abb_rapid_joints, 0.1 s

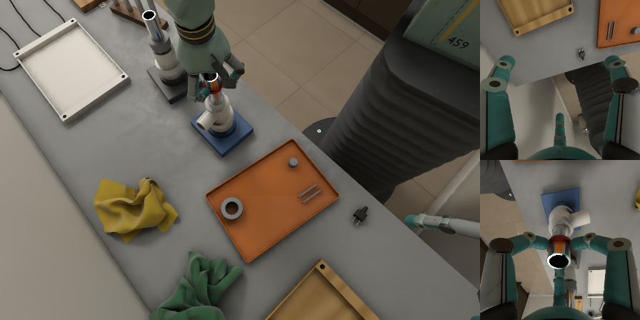R joints 116 68 -106 104 -119 121 -135, 426 -411 1057, -6 -2 -100, 63 -78 -3, 35, tips 0 -27 133, 22 13 132, -22 12 133. L joints 110 27 -90 98 -111 118 -58, 477 105 1121, 0 0 -100, 0 -100 0, 142, tips 0 82 147, 71 -41 147, -71 -41 147. Torso joints 378. Base. Camera 657 -151 1511, -26 -22 -94, -59 81 -3
T_ROB_R: MoveAbsJ [115.6,67.5,-106.5,104.2,-119.4,121.4,-135.0], vmax, fine, tool0;
T_ROB_R: g_MoveTo 35.1;
T_ROB_R: Set_thumb [0.0,-26.6,132.8];
T_ROB_R: Set_index [22.2,12.6,132.0];
T_ROB_R: Set_middle [-21.6,11.8,132.8];
T_ROB_L: MoveAbsJ [110.2,27.4,-90.4,98.0,-111.1,118.5,-58.5], vmax, fine, tool0;
T_ROB_L: g_MoveTo 142.1;
T_ROB_L: Set_thumb [0.0,82.0,146.6];
T_ROB_L: Set_index [71.1,-41.0,146.5];
T_ROB_L: Set_middle [-71.1,-41.0,146.5];
Set_torso [378.5];
Set_base [0.0,0.0,0.0];

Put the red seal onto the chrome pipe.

T_ROB_R: MoveAbsJ [114.4,67.7,-106.3,104.6,-119.3,120.0,-134.0], vmax, fine, tool0;
T_ROB_R: g_MoveTo 20.5;
T_ROB_R: Set_thumb [0.0,-24.3,131.5];
T_ROB_R: Set_index [19.4,10.7,130.3];
T_ROB_R: Set_middle [-18.3,9.3,130.8];
Set_base [0.1,0.1,0.0];
